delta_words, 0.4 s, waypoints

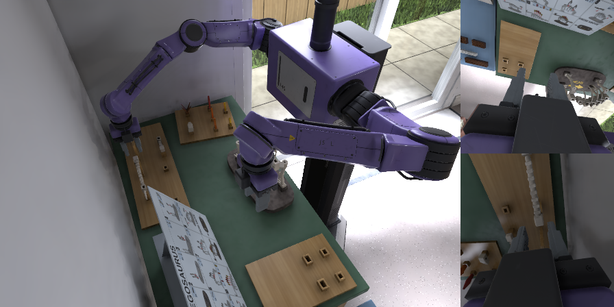R -385 882 842, 1 100 0, -94 1 -35, 36. L 33 672 471, 0 100 0, -46 0 89, 40. Base. Camera 1822, -3 74 68, 100 4 0

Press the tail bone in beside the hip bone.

R left 3 down 23 ccw 1 tipleft 1 L right 0 tipaway 0 B500500501
